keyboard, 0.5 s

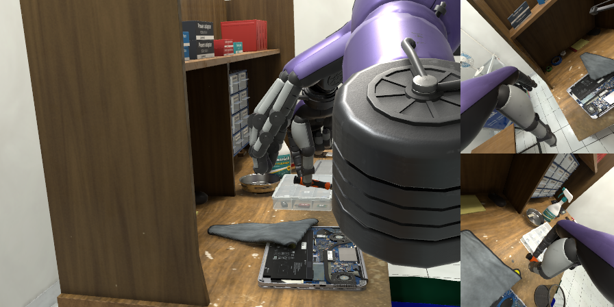R 189 373 1344, 3 100 -4, -12 4 99, 6, tips 26 57 217, 28 100 219, 11 79 110, -17 76 98, -39 73 89. L 149 192 799, 0 100 0, 97 0 -26, 168, tips 26 18 216, 37 -182 218, 7 -183 219, -22 -184 213, -49 -181 180. Camera 502, -1 22 98, 100 6 0

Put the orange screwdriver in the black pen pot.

R> d36 r44 s8 k8 q9 j16 x6
